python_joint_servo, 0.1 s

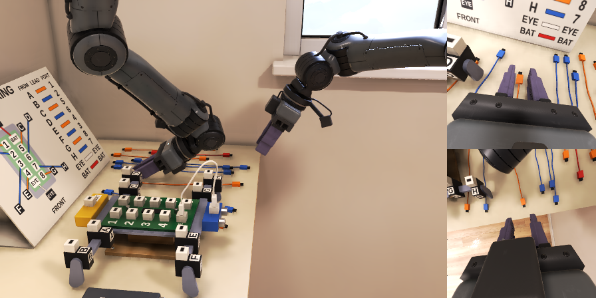R joints 25 16 -53 79 -58 -33 20, 393 41 116, 0 50 -87, 100 0 0, 34. L joints 22 20 -65 55 -8 -99 -27, 376 348 32, -8 85 -53, 100 9 0, 27. Torso joints 661. Base. Camera -569 13 504, 92 12 -38, 13 -99 0
right.servo_j([0.442, 0.284, -0.928, 1.385, -1.012, -0.569, 0.341])
right.gripper.move(0.034)
left.servo_j([0.393, 0.342, -1.139, 0.952, -0.142, -1.730, -0.477])
left.gripper.move(0.027)
torso.move(0.661)
base.move(0.000, 0.000, 0.000)

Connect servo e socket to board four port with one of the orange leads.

left.servo_j([0.408, 0.305, -1.161, 0.868, -0.134, -1.701, -0.469])
